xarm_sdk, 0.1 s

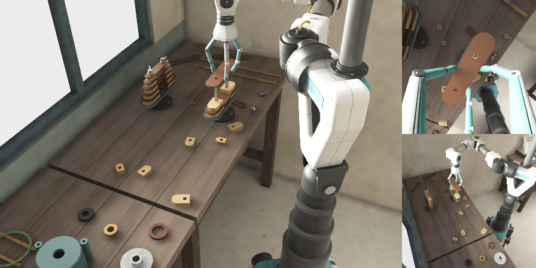R 171 -544 200, 1 0 -100, -81 59 -1, 65, tips 0 -42 199, 33 19 199, -32 19 200. Base. Camera 481 841 1051, -12 -77 -63, -98 17 -3
arm.set_servo_cartesian([171.2, -544.0, 199.5, -179.6, 0.3, -126.0])
arm.set_gripper_position(318)
arm.move_thumb(0.0, -41.6, 199.2)
arm.move_index(33.0, 19.3, 199.1)
arm.move_middle(-32.4, 19.0, 199.5)
base.move(0.0, 0.0, 0.0)

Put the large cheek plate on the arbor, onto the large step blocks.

arm.set_servo_cartesian([170.2, -544.7, 195.8, -179.6, 0.2, -126.0])
arm.set_gripper_position(243)
arm.move_thumb(0.0, -34.3, 198.4)
arm.move_index(31.5, 14.8, 198.0)
arm.move_middle(-31.0, 13.4, 199.0)
base.move(0.1, 0.0, 0.0)
